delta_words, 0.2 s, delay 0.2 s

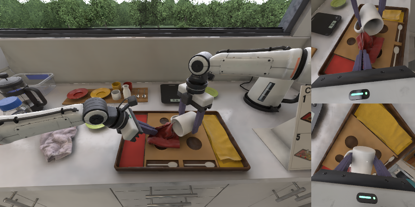R 137 398 352, -1 100 -7, 50 -5 -86, 76. L -10 420 331, 61 73 31, 45 1 -90, 4. Base. Head -3 39. Camera 465, 0 63 78, 100 0 0

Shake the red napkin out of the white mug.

R right 12 up 2 away 7 tipaway 1 cw 3 tipright 2 close 39 L left 5 down 11 away 3 tipnear 2 ccw 1 tipleft 3 close 4 B500500500
